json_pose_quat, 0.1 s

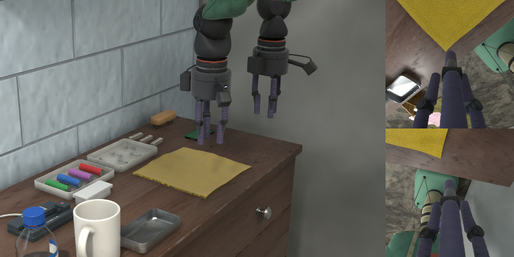R 542 -30 927, 0 0 -100, 71 -70 0, 34. L 579 174 914, 0 0 -100, -28 -96 0, 34. Camera -3 1179 1356, 50 -80 -34, -84 -53 2
{"right": {"position": [0.542, -0.030, 0.927], "rotation": [0.001, -0.923, -0.384, 0.002], "gripper": 0.034}, "left": {"position": [0.579, 0.174, 0.914], "rotation": [0.001, -0.990, 0.139, 0.001], "gripper": 0.034}}

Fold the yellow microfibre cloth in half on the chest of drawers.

{"right": {"position": [0.548, -0.006, 0.899], "rotation": [0.000, -0.880, -0.475, -0.002]}, "left": {"position": [0.573, 0.171, 0.890], "rotation": [0.001, -0.984, 0.178, 0.001]}}
